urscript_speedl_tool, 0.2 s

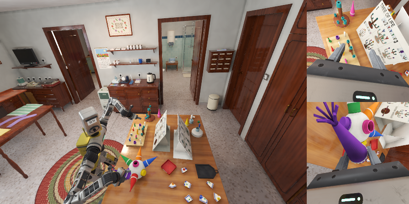R -258 967 556, 39 75 54, 48 -66 57, 52. L -220 823 1088, 43 71 56, 79 0 -62, 74. Base. Camera 1176, -3 51 86, 100 6 0

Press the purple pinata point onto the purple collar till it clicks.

speedl(in_tool([0.117, -0.051, 0.060, -0.15, 0.16, -0.65]), a=5) # right
rq_move(158) # right
speedl(in_tool([0.000, 0.000, 0.000, 0.00, 0.00, 0.00]), a=5) # left
rq_move(84) # left
set_base([0.000, 0.000, 0.00])
